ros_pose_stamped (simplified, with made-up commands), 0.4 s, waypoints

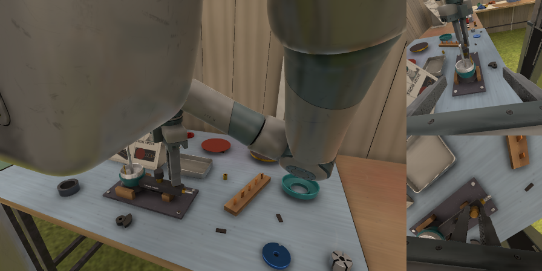R 309 39 81, 0 1 -100, -70 -71 0, 20. L 272 307 129, 0 -91 -41, -100 0 0, 128. Base. Camera -105 -228 431, 83 36 -42, 38 -92 -2
right_pose: {position: {x: 0.3092, y: 0.0387, z: 0.0810}, orientation: {x: -0.925, y: 0.381, z: 0.003, w: 0.003}}
right_gripper: {position: 0.0199}
left_pose: {position: {x: 0.2722, y: 0.3072, z: 0.1291}, orientation: {x: 0.592, y: -0.593, z: 0.386, w: 0.385}}
left_gripper: {position: 0.1280}
base: {forward: 0.0000, left: 0.0000, turn_left: 0.000}

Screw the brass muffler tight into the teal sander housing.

right_pose: {position: {x: 0.3093, y: 0.0389, z: 0.0814}, orientation: {x: -0.924, y: 0.381, z: 0.003, w: 0.002}}
right_gripper: {position: 0.0319}
left_pose: {position: {x: 0.2721, y: 0.3072, z: 0.1292}, orientation: {x: 0.593, y: -0.594, z: 0.385, w: 0.385}}
base: {forward: 0.0001, left: 0.0002, turn_left: 0.000}
